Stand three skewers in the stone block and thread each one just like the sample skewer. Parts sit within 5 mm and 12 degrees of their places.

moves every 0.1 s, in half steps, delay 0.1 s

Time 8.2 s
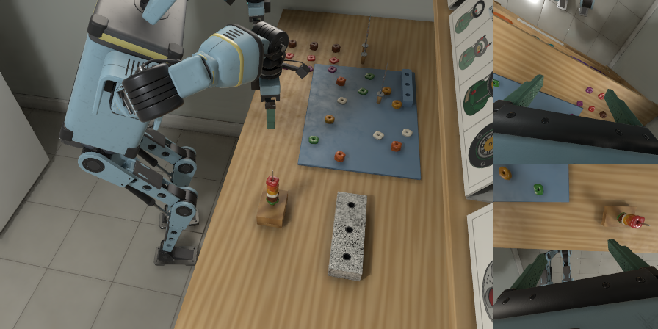C549 R507707472500600500503500400110e449645422 L500714573500600500497500600110e488693640

hold
B500499497
B501496490
B502492480
B502488470
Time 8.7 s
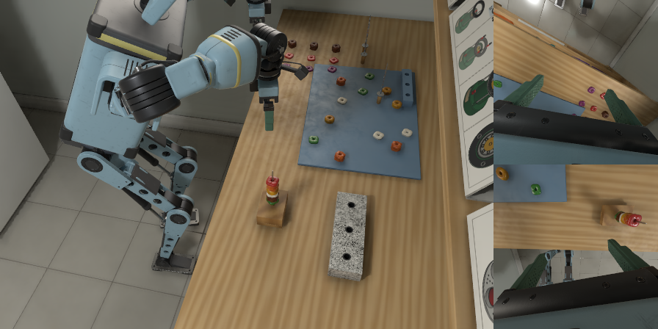C549 R506707469500600500501500400110e447645421 L501714570500600500499500600110e489693639

B502485460
B503481451
B503478443
B503476436
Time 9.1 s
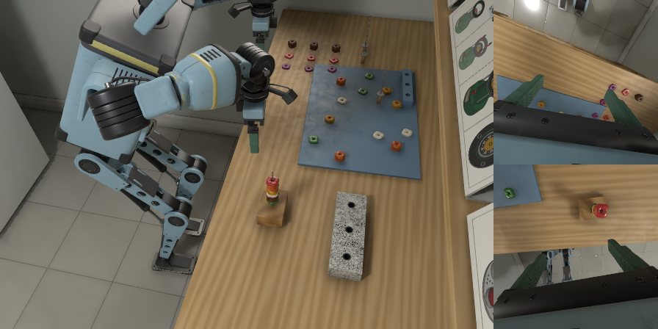C549 R497707448500600500488500401110e434645409 L505714549500600500512500599110e501693621

B504474431
B504471427
B504470424
B504470421
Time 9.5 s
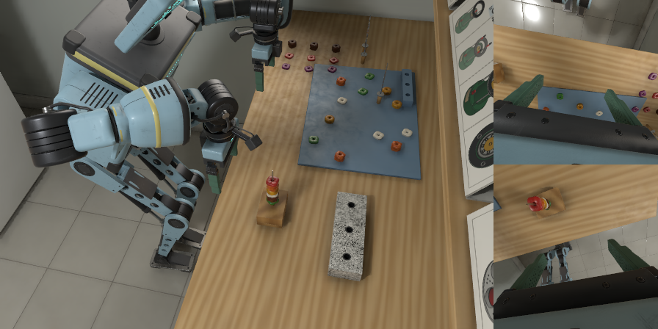C549 R473707413500600500464500407110e399645389 L505714508500600500536500593110e520693576

B504470420
B503470421
B503470423
B504472428
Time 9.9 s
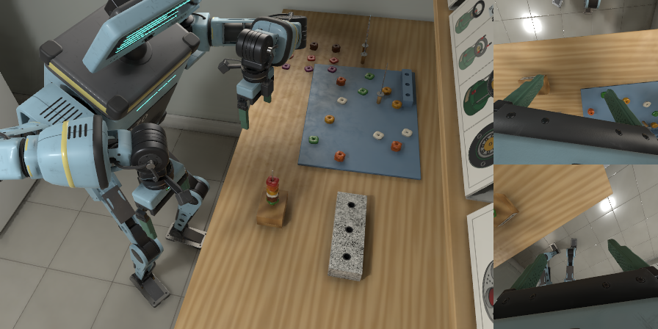C549 R445707388500600500445500416110e373645381 L497714474500600500555500584110e525693543

B504474432
B503476438
B503478444
B503482453
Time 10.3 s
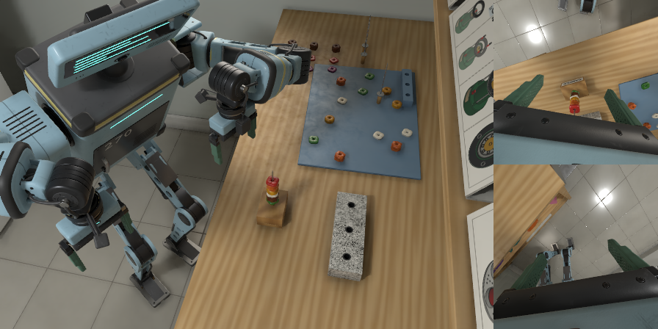C549 R412707369500600500428500431110e335645378 L481714441500600500572500570110e523693496

B502486461
B502489471
B501493481
B501497491
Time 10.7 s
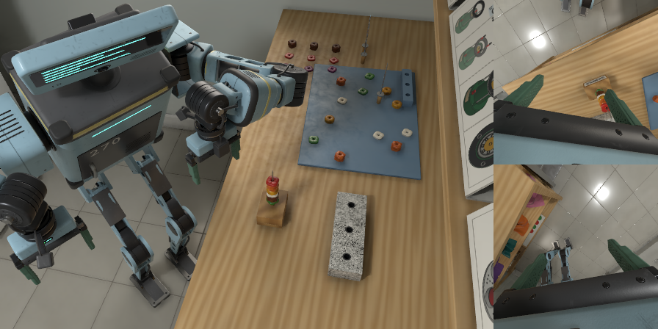C549 R396707363500600500422500438110e321645380 L472714429500600500578500563110e519693480

hold
hold
hold
hold
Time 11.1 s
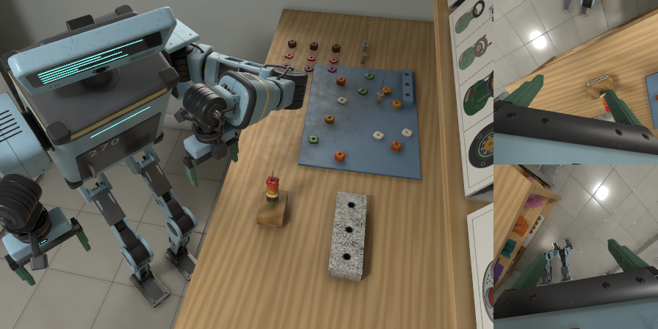C549 R396707363500600500422500438110e321645380 L472714429500600500578500562110e519693479

hold
hold
L501502497498500501500
L503502492494500501500
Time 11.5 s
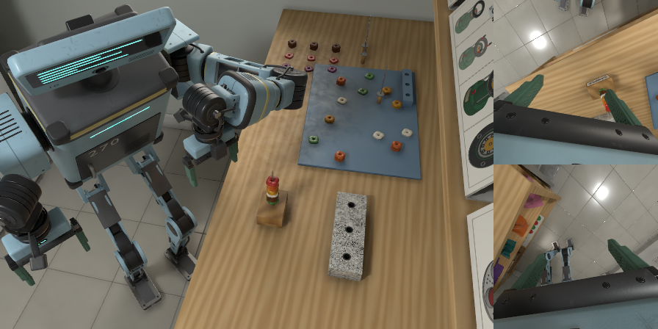C549 R396707363500600500422500438110e321645380 L472714428500600500578501562110e519693479

L502502486491502500500
L503504480487502502500
L505504475483502502500e506502512
L508504471480504501500e508500516
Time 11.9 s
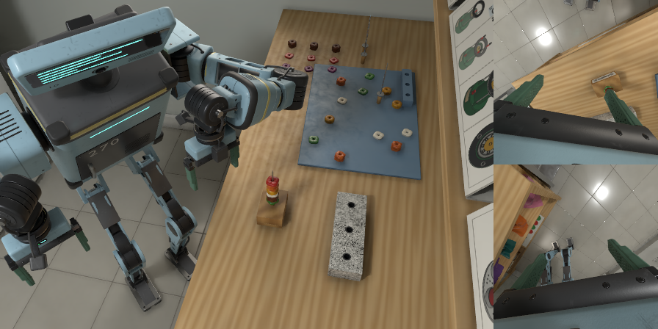C549 R396707363500600500422500438110e321645380 L473715424498600490579507561110e520694481

L509502464476506501500e509504518
L511500461473506500500e510510520
L516496456469508500500e507508519
L518494452465510498500e510508524
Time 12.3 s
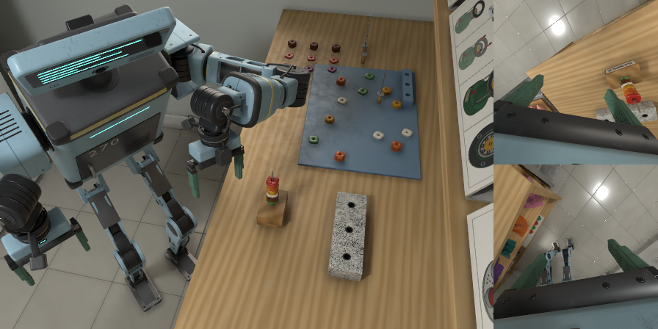C549 R396707363500600500422500438110e321645380 L475715415497596471582519554110e522695485

L523488448463510494500e510508524
L525482447459512490500e512512528
L527474448455514487500e511512530
L529468452455516482500e512514532
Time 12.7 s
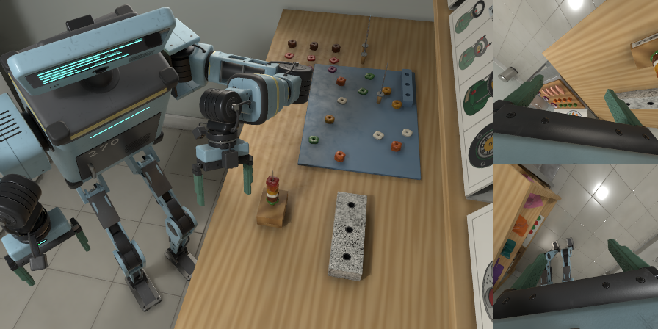C549 R396707363500600500422500438110e321645380 L481711404499582443588528539110e524698490

L532458452452518477500e511510535
L532454457451518473500e510512538
L531442464448520468500e509510540
L528438472447522462500e510516542
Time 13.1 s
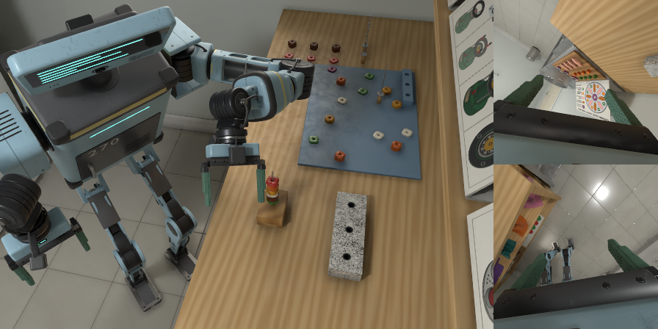C549 R396707363500600500422500438110e321645380 L488701394503556417597519516110e526700498

L522432482448522455500e508512543
L516426492448522450500e507508544
L508424503448522446500e506508546
L503430514450520440500e506514546
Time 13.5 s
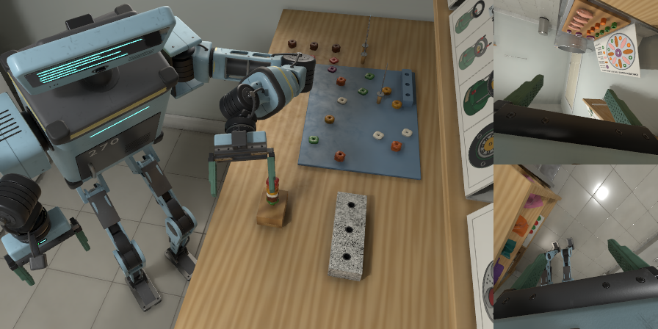C549 R396707363500600500422500438110e321645380 L491685392501519402599484498110e528702508

L497428526449520434500e504510552
L491434536451518431500e502506553
L491440545455514429500e500502554
L494450550457512425500e499504555
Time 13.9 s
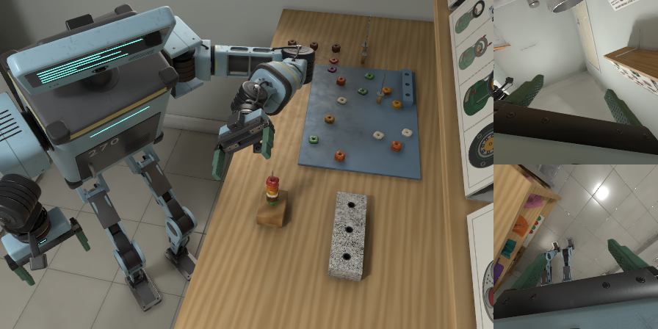C549 R396707363500600500422500438110e321645380 L490670399488485402577436501110e529703519

L501460555460508422500e497496564
L511474557467504422500
L525488559474502421500
L542502557482498424500
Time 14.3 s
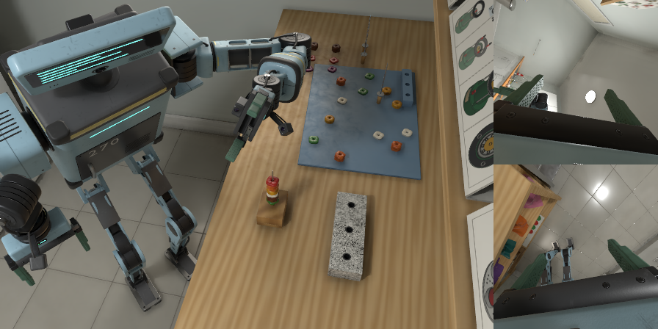C549 R396707363500600500422500438110e321645380 L493664412470473409528406519110e528701534

L560514557491492424500e482482574
L576524558501488428500e478484572
L594534562510482432500e473484574
L609540568517478435500e470482574
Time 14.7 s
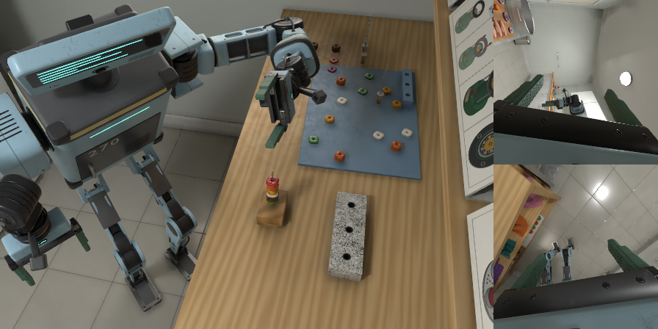C549 R396707363500600500422500438110e321645380 L509669425468490406472406520110e523697550

L619546579524476441500
L627552590532472448500
L631552604537468454500
L632552619540466459500
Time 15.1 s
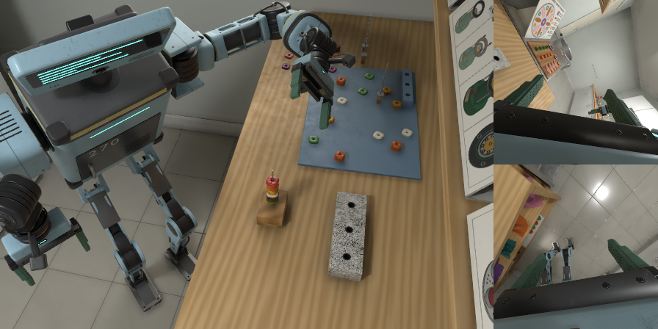C549 R396707363500600500422500438110e321645380 L537680445490521403435425490110e514694566

L628548632543464465500
L622546647544462471500e456492551
L609544658543460478500e456498547
L596540667542460485500e458500541
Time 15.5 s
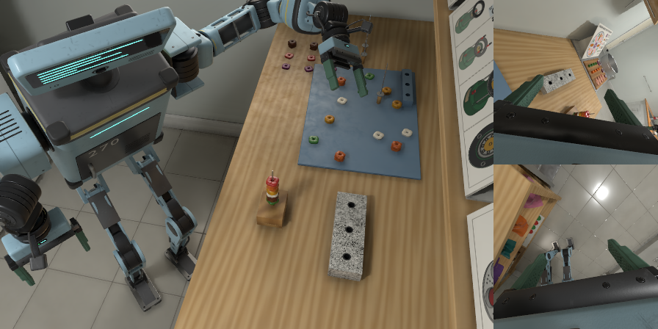C549 R396707363500600500422500438110e321645380 L563690476524549416429450450110e505693577

L582534671542460490500e460496536
L567530672539460493500e459496534
L550526670536462495500e460500532
L535522662531462500500e461504529
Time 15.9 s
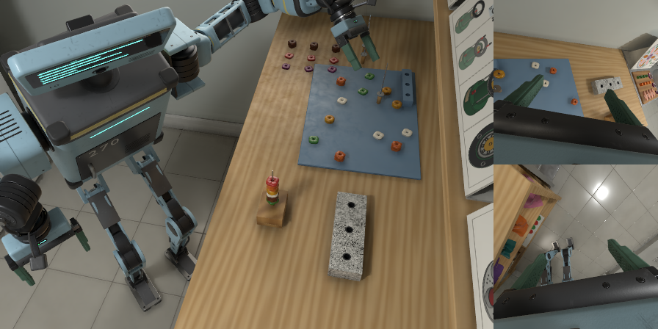C549 R396707363500600500422500438110e321645380 L579697514549568445446473420110e495692585

L522520653529464503500e467504523
L511516640527468504500e468500521
L502512627522470504500e469498518
L495510610518474504500e476502514
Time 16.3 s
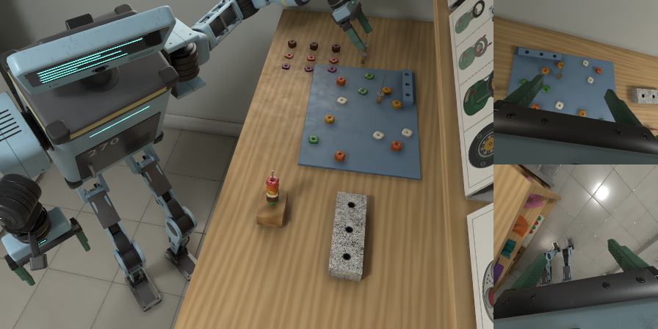C549 R396707363500600500422500438110e321645380 L582701546557577473469489405110e488693591

L493508596516476505500e477502512
L492508581513480504500e480500510
L491506561511486504500e486504507
L491502545506488504500e488500506
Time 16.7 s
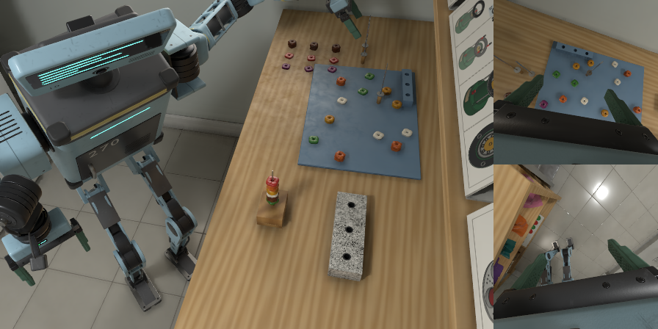C549 R396707363500600500422500438110e321645380 L580702564558581489484498401110e483693593

L495504525504492503500e495500503
L496502511
L499500503
hold
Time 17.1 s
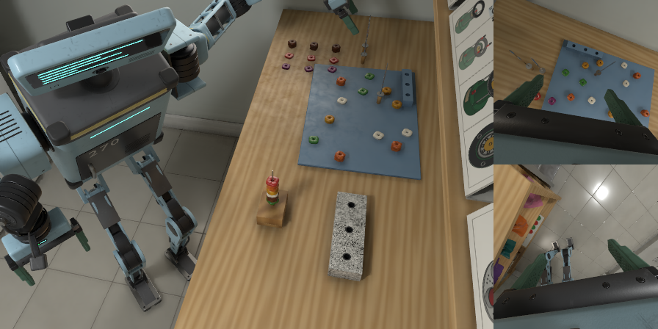C549 R396707363500600500422500438110e321645380 L579703568557582492488499401110e482694593

hold
L506500486502496499460
L510504470502492499460
L509516455500488500460
L509534446501484502460
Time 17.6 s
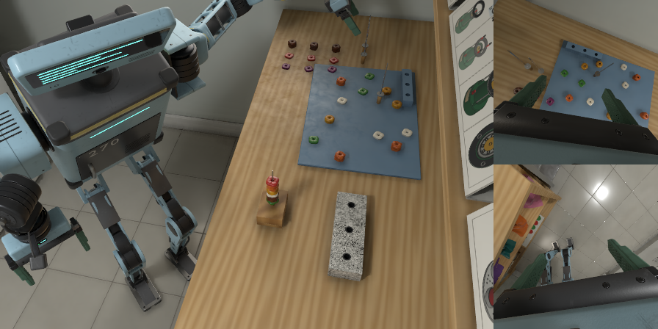C549 R396707363500600500422500438110e321645380 L580704564558582495492500400086e485692592

L511554438501480502460
L515568432500476500461e533502481
L517576433500474500500e539504476
L518578435499474498500e545502470
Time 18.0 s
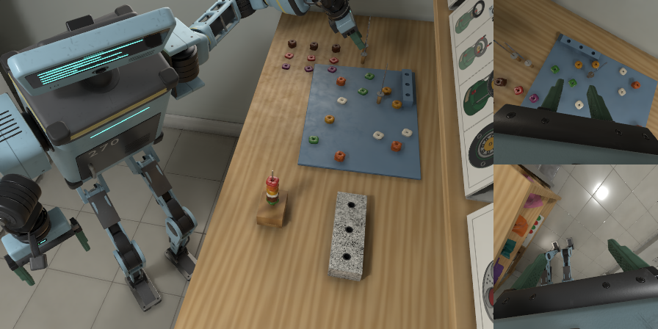C549 R396707363500600500422500438110e321645380 L583716550557582505508501400029e491692588

L521582440500474500500e548504467
L525582447500476500500e553508459
L531574460500482500500e547506460
L535556476499490498500e536506468
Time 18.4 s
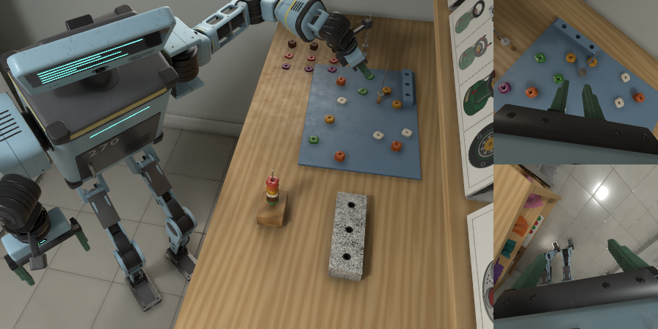C549 R396707363500600500422500438110e321645380 L588734537555582516526501404026e502693580

L529540490500496500500
L521522498
L511512504
L503502501
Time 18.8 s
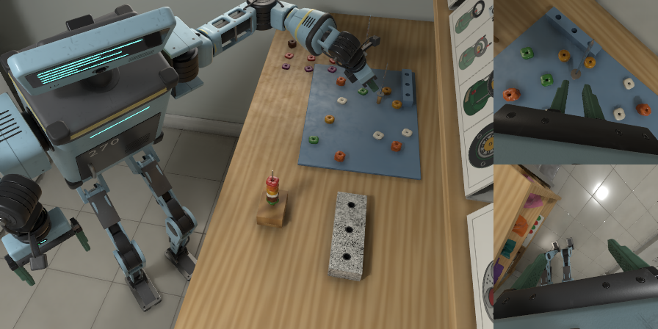C549 R396707363500600500422500438110e321645380 L594742535555582518530501405026e506694576

hold
hold
L508508503
L514516506
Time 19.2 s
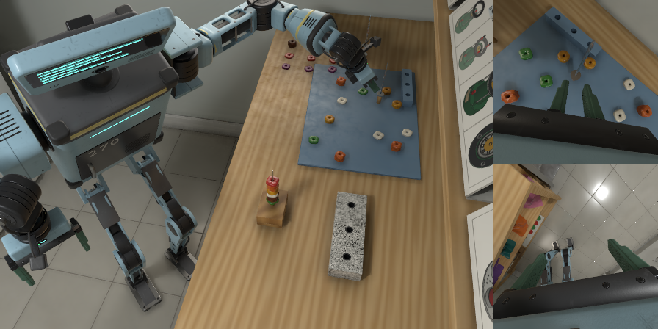C549 R396707363500600500422500438110e321645380 L594742535555582517529501404026e506694576

L520522508497500499500
L524524508
L525520510500500500500
L522514507
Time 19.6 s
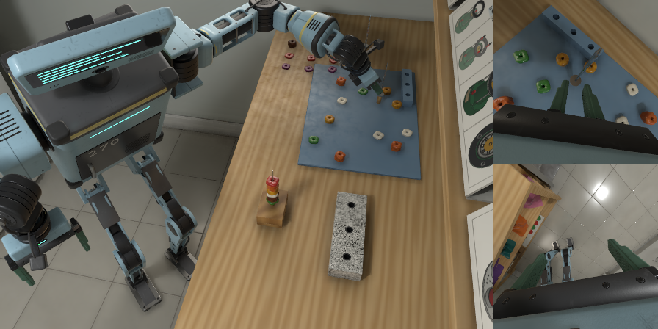C549 R396707363500600500422500438110e321645380 L599747537555582517530500404026e508695574

L517510507
L514506506
L511504504
L508502503
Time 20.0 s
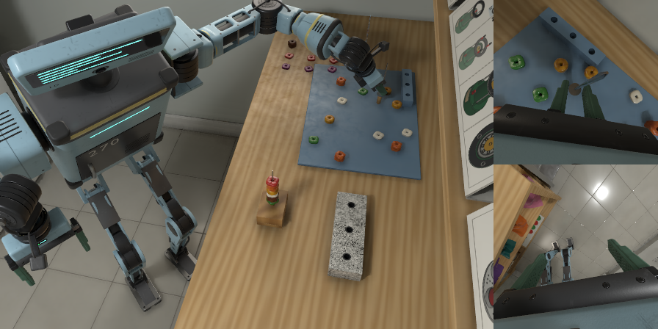C549 R396707363500600500422500438110e321645380 L603749538555582517529500404026e509695572

L503500501
hold
L500500500500500500474
hold
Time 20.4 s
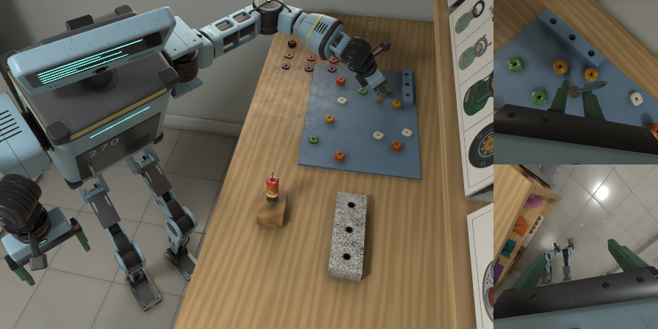C549 R396707363500600500422500438110e321645380 L603749539555582517529500404026e509696572

L500500500
hold
L500496500
L497482495
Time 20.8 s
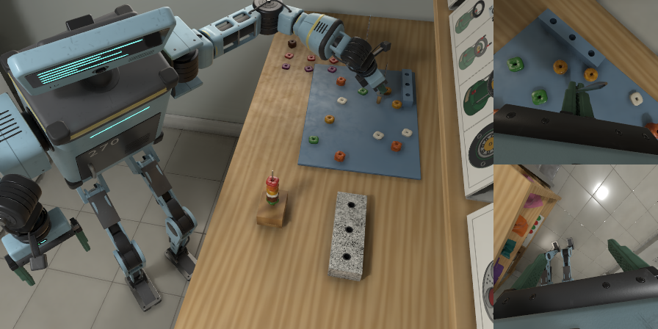C549 R396707363500600500422500438110e321645380 L603749539555582517529500404003e509695572

L495466485
L484456463500504500500
L472456440500510500500
L463462418500514500500
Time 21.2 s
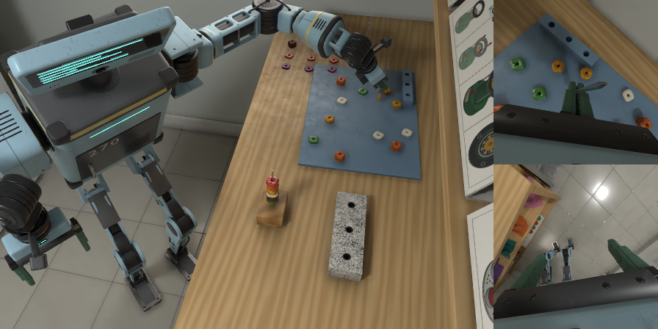C549 R396707363500600500422500438110e321645380 L601741533555582515527500404003e510695572

L459474406500514500500
L458480400500516500500
L457484398500516500500
L460486399500516500500
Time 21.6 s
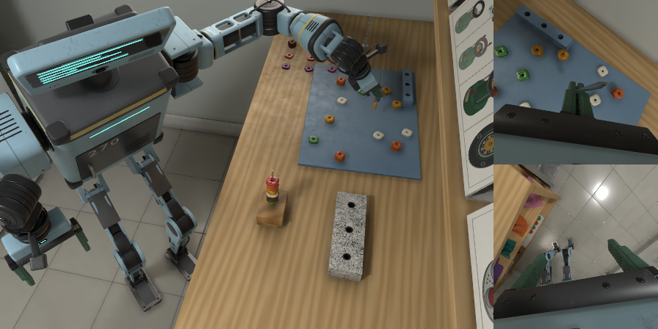C549 R396707363500600500422500438110e321645380 L592735512557582509516500401003e513696567

L460490399500516500500
L456492399498516501500
L452494397501518502500
L454496396501516502500e532504443
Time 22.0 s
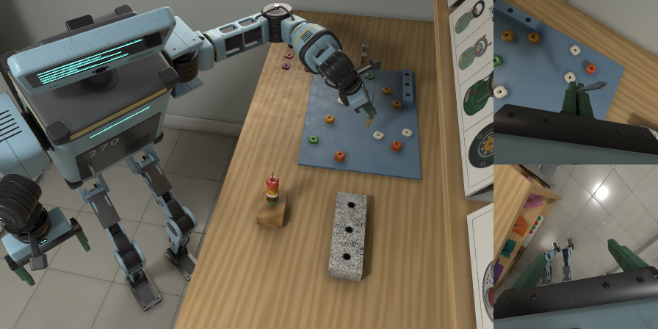C549 R396707363500600500422500438110e321645380 L583733493558582503505500400003e518697561

L460500395500516500500e529502438
L461500392499516498500e529502429
L457502394500516500500e526504431
L458500396498518501500
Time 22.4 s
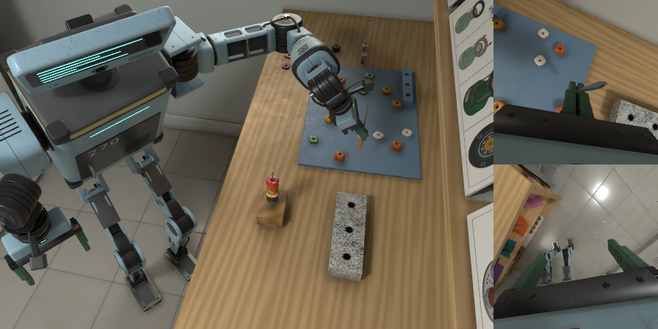C549 R396707363500600500422500438110e321645380 L572733467557582495491500400003e525698543

L459498397498516501500
L460500399500516500500
L460502399500516500500
L460502399500516500500
